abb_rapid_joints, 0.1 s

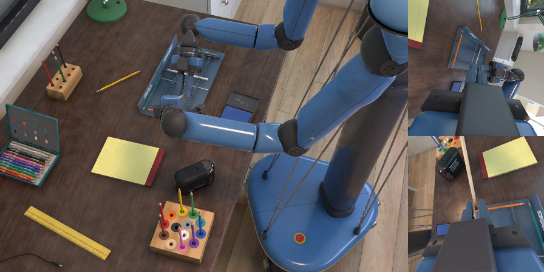R joints 20 1 95 48 -94 -75, 475 -187 136, 26 69 -67, 88 -46 -14, 16. L joints -15 18 84 50 -82 9, 541 -87 218, 5 -81 -59, -18 -59 79, 6. Torso joints 739. Base. Camera 564 850 1357, -8 -57 -82, -98 18 -2
T_ROB_R: MoveAbsJ [20.5,0.6,95.2,47.9,-94.0,-75.0], vmax, fine, tool0;
T_ROB_R: g_MoveTo 16.3;
T_ROB_L: MoveAbsJ [-15.3,18.0,84.0,50.4,-82.1,8.7], vmax, fine, tool0;
T_ROB_L: g_MoveTo 5.9;
Set_torso [739.0];
Set_base [0.0,0.0,0.0];

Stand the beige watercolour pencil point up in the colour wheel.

T_ROB_R: MoveAbsJ [21.0,0.5,95.7,48.1,-94.6,-75.0], vmax, fine, tool0;
T_ROB_L: MoveAbsJ [-15.0,18.0,84.3,50.5,-82.6,8.7], vmax, fine, tool0;
T_ROB_L: g_MoveTo 0.0;
Set_base [0.1,0.1,0.0];
